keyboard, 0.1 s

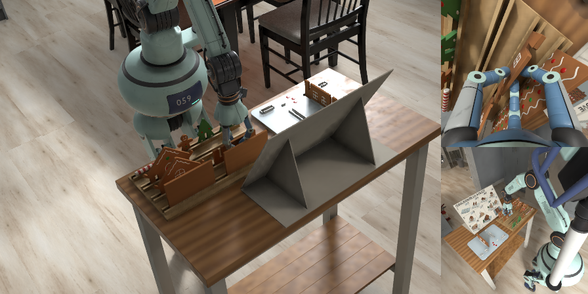R -83 1015 1290, 0 100 0, 57 0 -82, 19, tips 0 -17 146, 16 9 146, -15 8 147. Base. Camera 1080, -8 62 78, 99 12 0

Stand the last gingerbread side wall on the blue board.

> x8 thumb 0 1 0 index -1 -1 0 middle 2 -2 0
